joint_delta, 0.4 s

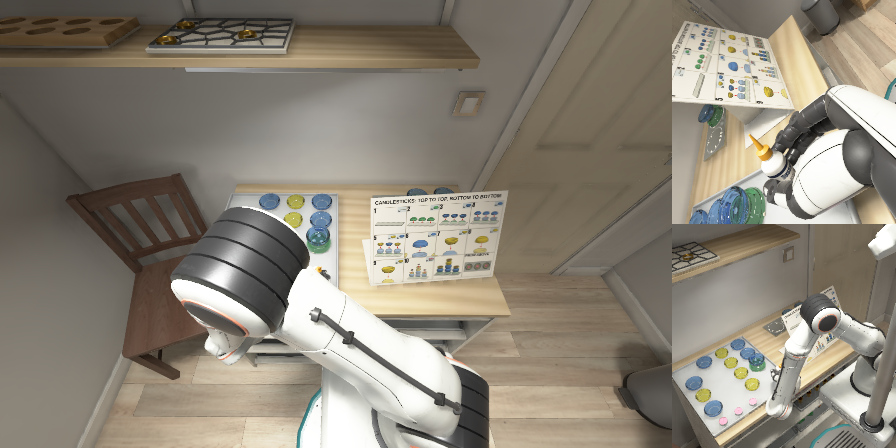R joints -70 40 124 -81 85 -122, 412 220 111, 95 -15 -28, -25 -89 -37, 27, tips 21 40 177, 33 89 178, 9 89 178, -15 60 84, -31 58 76. Torso joints 586. Base. Head 0 50. Camera 17 158 828, 64 0 -77, 0 -100 0

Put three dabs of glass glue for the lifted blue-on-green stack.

R493537478485562335485t500508498i500497499m500496498r500500500l500500500 B500500500
